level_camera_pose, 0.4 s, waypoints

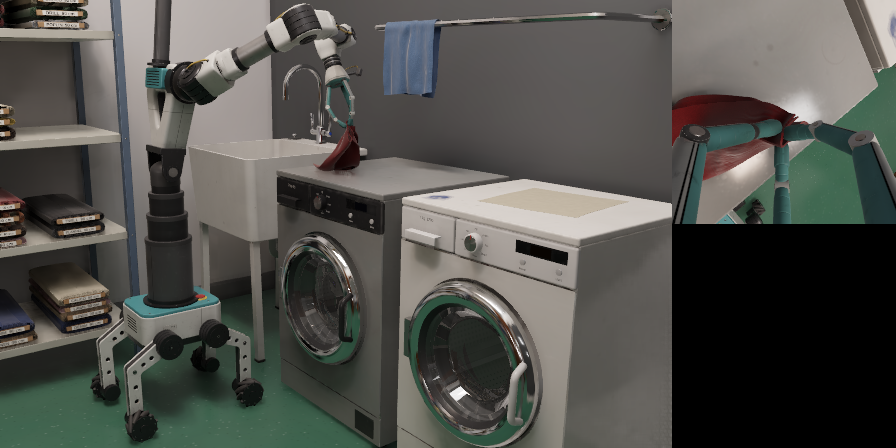R 46 214 2394, 26 89 -36, -43 -23 -87, 7, tips 0 -9 199, 1 5 197, -15 6 199. Base. Camera 1242, 0 23 97, 100 0 0
R512554848526589464457477413007t500500500i500500500m500500500 B500500500

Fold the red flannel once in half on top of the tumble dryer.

R522564836515597479459487410000t500508497i497494498m512496496
